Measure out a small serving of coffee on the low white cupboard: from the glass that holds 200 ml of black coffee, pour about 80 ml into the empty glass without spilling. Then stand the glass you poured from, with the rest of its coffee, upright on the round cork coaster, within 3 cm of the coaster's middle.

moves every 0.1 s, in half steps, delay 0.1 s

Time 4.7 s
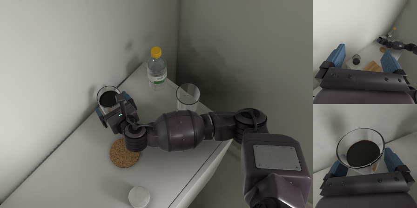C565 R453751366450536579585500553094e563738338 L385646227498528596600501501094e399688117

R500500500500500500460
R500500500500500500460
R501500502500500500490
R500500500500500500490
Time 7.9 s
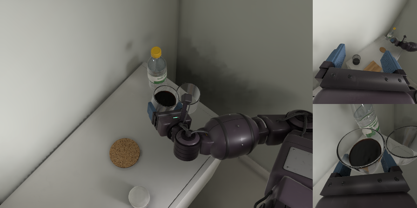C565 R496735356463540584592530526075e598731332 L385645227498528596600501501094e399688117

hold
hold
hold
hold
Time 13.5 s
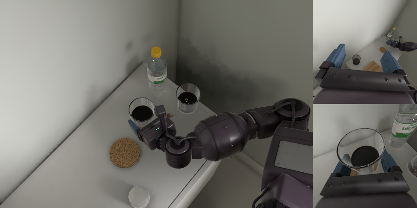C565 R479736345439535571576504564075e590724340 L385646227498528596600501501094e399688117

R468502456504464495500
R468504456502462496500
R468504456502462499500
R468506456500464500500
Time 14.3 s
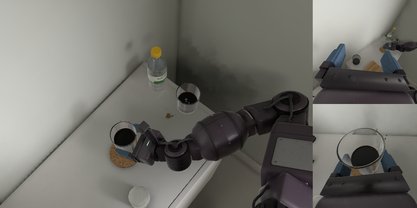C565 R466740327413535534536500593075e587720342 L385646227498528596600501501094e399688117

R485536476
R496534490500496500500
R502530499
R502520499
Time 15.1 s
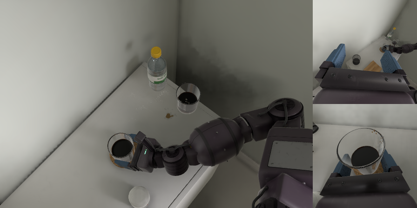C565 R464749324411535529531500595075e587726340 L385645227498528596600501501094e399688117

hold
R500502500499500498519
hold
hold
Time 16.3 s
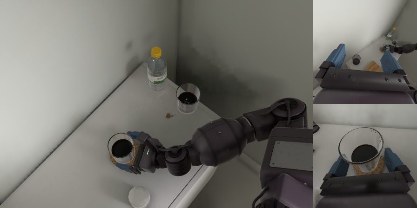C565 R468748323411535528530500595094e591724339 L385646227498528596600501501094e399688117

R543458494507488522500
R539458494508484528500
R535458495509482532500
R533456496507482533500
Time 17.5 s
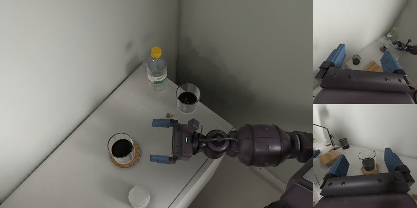C565 R488722324401490507507500600094e621731314 L385646227498528596600501501094e399688117

hold
hold
hold
hold
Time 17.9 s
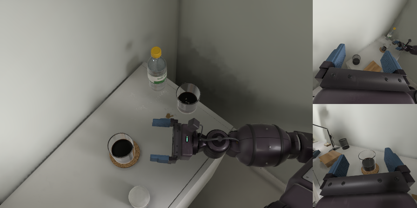C565 R488722324401490507507500600094e621731314 L385646227498528596600501501094e399688117

hold
hold
hold
hold
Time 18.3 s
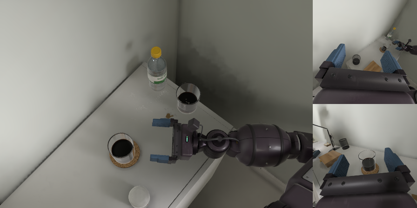C565 R488722324401490507507500600094e621731314 L385646227498528596600501501094e399688117

hold
hold
hold
hold
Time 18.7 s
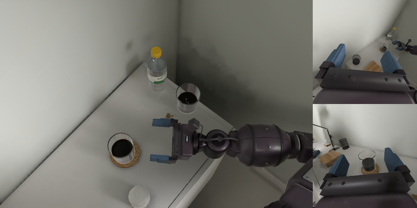C565 R488722324401490507507500600094e621731314 L385646227498528596600501501094e399688117

hold
hold
hold
hold
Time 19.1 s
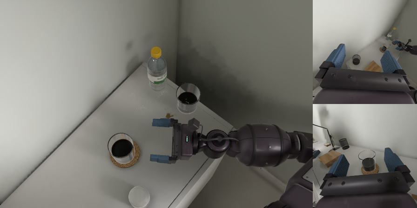C565 R488722324401490507507500600094e621731314 L385645227498528596600501501094e399688117

done
